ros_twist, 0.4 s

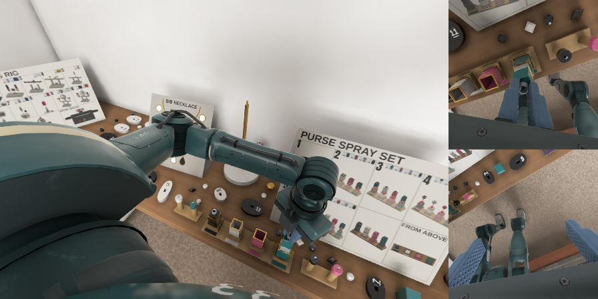R 373 -242 413, 0 0 -100, 0 -100 0, 110. L 382 102 131, 1 2 -100, -33 -94 -2, 12. Base. Head 42 42. Camera 91 56 627, 55 50 -67, 67 -74 0

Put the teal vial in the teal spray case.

right_twist: {linear: {x: 0.000, y: 0.000, z: 0.000}, angular: {x: 0.00, y: 0.00, z: 0.00}}
right_gripper: {position: 0.110}
left_twist: {linear: {x: 0.000, y: 0.000, z: -0.036}, angular: {x: 0.00, y: 0.00, z: 0.00}}
left_gripper: {position: 0.000}
cmd_vel: {linear: {x: 0.000, y: 0.000}, angular: {z: 0.000}}
head: {pan: 0.00, tilt: 0.00}
